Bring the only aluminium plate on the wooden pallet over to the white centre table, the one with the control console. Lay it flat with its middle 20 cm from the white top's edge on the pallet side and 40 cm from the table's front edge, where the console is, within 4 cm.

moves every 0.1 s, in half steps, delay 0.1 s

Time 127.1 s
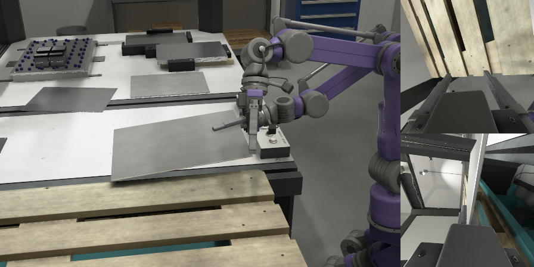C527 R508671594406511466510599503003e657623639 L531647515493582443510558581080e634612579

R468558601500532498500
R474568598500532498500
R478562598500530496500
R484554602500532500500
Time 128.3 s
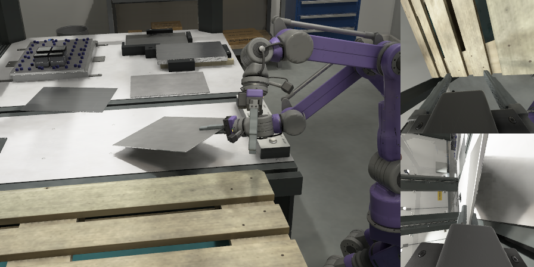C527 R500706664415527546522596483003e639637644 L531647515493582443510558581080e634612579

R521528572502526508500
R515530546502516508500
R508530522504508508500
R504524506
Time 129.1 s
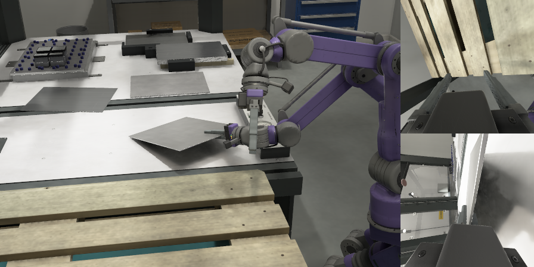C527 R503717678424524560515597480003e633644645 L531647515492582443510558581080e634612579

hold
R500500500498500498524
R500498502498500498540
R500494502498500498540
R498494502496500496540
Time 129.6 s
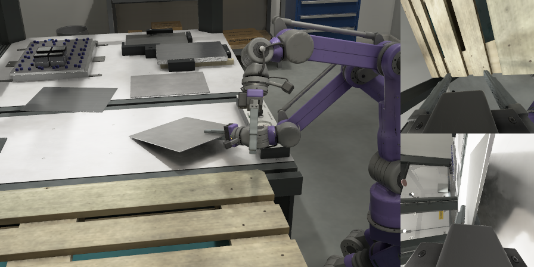C527 R503717678424524560515597480017e633644645 L531647515492582443510558581080e634612579

R500504500494500492524
R500516500492500486500
R500532498488498476500
R502544496483498468500
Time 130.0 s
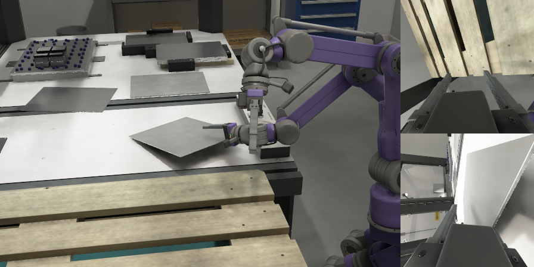C527 R503719678425531559521595476050e633644645 L531647515492582443510558581080e634612579

R506544492481498466500
R512536486481498466500
R522520474486498476500
R531506459492498488500
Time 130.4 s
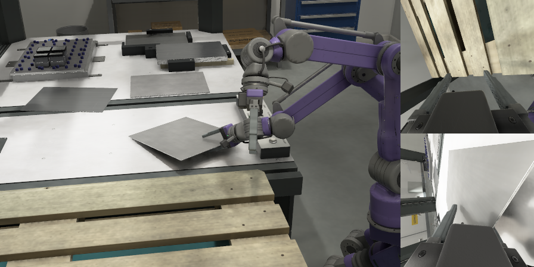C527 R506728675435555552543584465050e634643646 L531647515493582443510558581080e634612579

R535500453496500494500
R535498453
R535498453
R535496453
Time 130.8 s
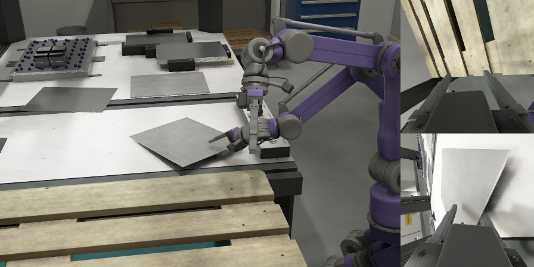C527 R512729666436557551544582464050e637639643 L531647515493582443510558581080e634612579

R535496453
R535494453
R539478447
R539458447500500498530
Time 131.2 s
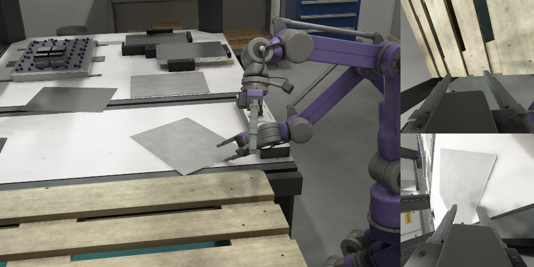C527 R519727656436557551544582464050e640636640 L531647515493582443510558581080e634612579

R533430455
R525408466500500500500
R520398474
R516402480
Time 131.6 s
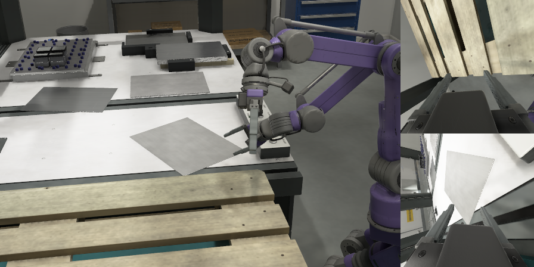C527 R526711647436558551545582464071e650627638 L531647515493582443510558581080e634612579

R512422484
R508444490
R502470494
hold
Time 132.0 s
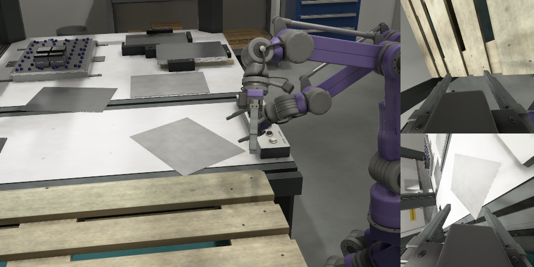C527 R528696644436558551545582464080e659621639 L531647515492582443510558581080e634612579

R500500500
hold
hold
hold
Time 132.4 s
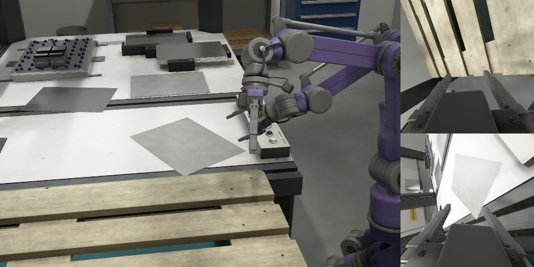C527 R528696644436557551545582464080e660621639 L531647515492582443510558581080e634612579

hold
hold
hold
hold
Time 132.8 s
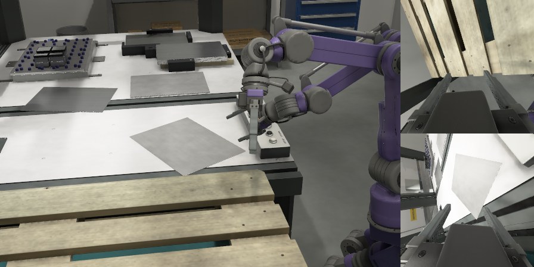C527 R528696644436557551545582464080e660621639 L531647515492582443510558581080e634612579

done
